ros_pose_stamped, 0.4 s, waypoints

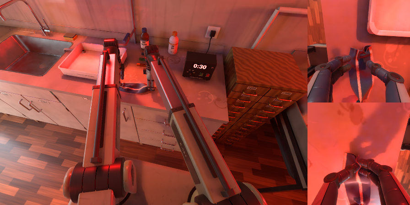R 606 155 945, -4 0 -100, -100 -9 4, 0, tips 0 -6 144, 12 7 146, -12 7 145. L 591 349 969, 0 0 -100, 100 0 0, 35, tips 0 27 146, 12 -25 147, -12 -25 147. Camera 31 16 1615, 56 12 -82, 21 -98 0
right_pose: {position: {x: 0.6057, y: 0.1549, z: 0.9447}, orientation: {x: 0.738, y: -0.674, z: -0.012, w: 0.013}}
right_gripper: {position: 0.0000}
right_thumb: {thumb_x: 0.0000, thumb_y: -0.0061, thumb_z: 0.1435}
right_index: {index_x: 0.0115, index_y: 0.0071, index_z: 0.1456}
right_middle: {middle_x: -0.0115, middle_y: 0.0069, middle_z: 0.1449}
left_pose: {position: {x: 0.5909, y: 0.3489, z: 0.9690}, orientation: {x: 0.707, y: 0.707, z: -0.002, w: 0.001}}
left_gripper: {position: 0.0345}
left_thumb: {thumb_x: 0.0000, thumb_y: 0.0265, thumb_z: 0.1457}
left_index: {index_x: 0.0115, index_y: -0.0252, index_z: 0.1466}
left_middle: {middle_x: -0.0115, middle_y: -0.0250, middle_z: 0.1465}

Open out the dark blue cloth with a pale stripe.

right_pose: {position: {x: 0.6071, y: 0.1553, z: 0.9525}, orientation: {x: 0.738, y: -0.674, z: -0.012, w: 0.013}}
right_thumb: {thumb_x: 0.0000, thumb_y: -0.0025, thumb_z: 0.1421}
right_index: {index_x: 0.0115, index_y: 0.0027, index_z: 0.1439}
right_middle: {middle_x: -0.0115, middle_y: 0.0040, middle_z: 0.1438}
left_pose: {position: {x: 0.5909, y: 0.3489, z: 0.9690}, orientation: {x: 0.707, y: 0.707, z: -0.002, w: 0.000}}
left_gripper: {position: 0.0346}
left_thumb: {thumb_x: 0.0000, thumb_y: 0.0266, thumb_z: 0.1457}
left_index: {index_x: 0.0115, index_y: -0.0255, index_z: 0.1465}
left_middle: {middle_x: -0.0115, middle_y: -0.0252, middle_z: 0.1465}
